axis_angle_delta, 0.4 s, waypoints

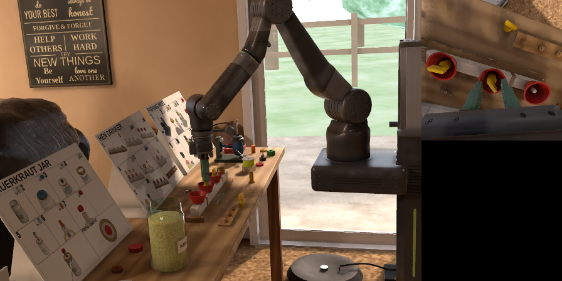R 477 291 899, 0 0 -100, -44 90 0, 33. Base. Camera -114 1857 1409, 33 -92 -23, -94 -32 -7

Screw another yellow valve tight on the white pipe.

position: 0.0 0.0 0.0; rotation: 0.09 0.01 -1.00 0.3; gripper: 0.5
base: 0.0 -0.1 0.0
